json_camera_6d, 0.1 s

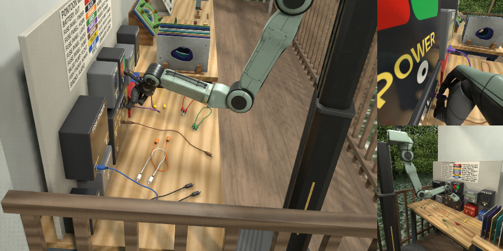R -263 -81 1654, -54 76 36, 8 -38 92, 3, tips 20 40 128, 24 71 131, 8 54 76, -14 52 67. Base. Camera 964, 6 -84 -54
{"arm": {"position": [-0.263, -0.081, 1.654], "rotation": [-0.836, -0.527, -0.152, 0.075, -0.385, 0.920], "gripper": 0.003, "thumb": [0.020, 0.040, 0.128], "index": [0.024, 0.071, 0.131], "middle": [0.008, 0.054, 0.076], "ring": [-0.014, 0.052, 0.067]}, "base": [0.000, 0.000, 0.000]}

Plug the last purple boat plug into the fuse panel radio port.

{"arm": {"position": [-0.263, -0.081, 1.654], "rotation": [-0.836, -0.527, -0.152, 0.075, -0.385, 0.920], "gripper": 0.013, "thumb": [0.021, 0.034, 0.128], "index": [0.022, 0.080, 0.130], "middle": [0.008, 0.054, 0.083], "ring": [-0.014, 0.049, 0.074]}, "base": [0.000, 0.000, 0.000]}
